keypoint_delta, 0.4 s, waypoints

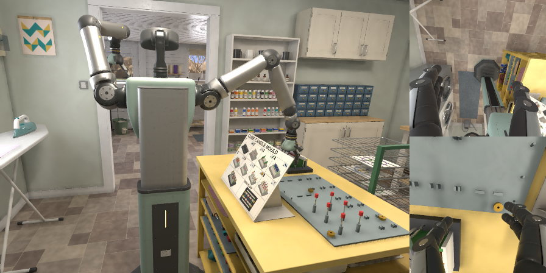R 480 497 1279, 1 100 1, -92 2 -40, 94, tips 0 -58 146, 23 57 147, 0 53 147, -23 103 129. L -540 69 1547, 0 100 0, 97 0 23, 126, tips 0 76 145, 23 -74 147, 0 -74 147, -23 -74 147. Base. Camera 1432, 1 26 96, 100 -3 0

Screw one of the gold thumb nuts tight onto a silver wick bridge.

R442512495473501492526498499t500511499i500482500m500483500r500500500 L500501502500499499500499499 B500500500
